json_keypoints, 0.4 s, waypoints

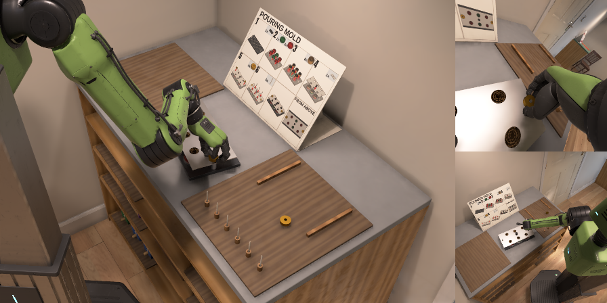R 277 -457 63, 0 1 -100, -43 -90 -1, 28, tips 15 24 124, 24 66 125, 6 68 125, -10 40 59. Base. Camera -799 -544 1120, 72 3 -69, 6 -100 1
{"arm": {"points": [276.6, -458.1, 183.5, 287.1, -435.5, 63.7, 266.3, -478.5, 63.3], "thumb": [14.7, 24.4, 124.2], "index": [23.8, 66.4, 124.6], "middle": [6.5, 68.0, 124.7], "ring": [-9.7, 39.9, 58.8]}, "base": [0.0, 0.0, 0.000]}

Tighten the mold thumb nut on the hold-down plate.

{"arm": {"points": [277.5, -458.9, 183.2, 288.8, -430.9, 63.6, 266.1, -483.7, 62.9], "thumb": [14.9, 20.1, 124.2], "index": [23.8, 71.5, 124.6], "middle": [6.5, 72.6, 124.7], "ring": [-9.7, 39.9, 64.2]}, "base": [0.0, -0.1, 0.000]}
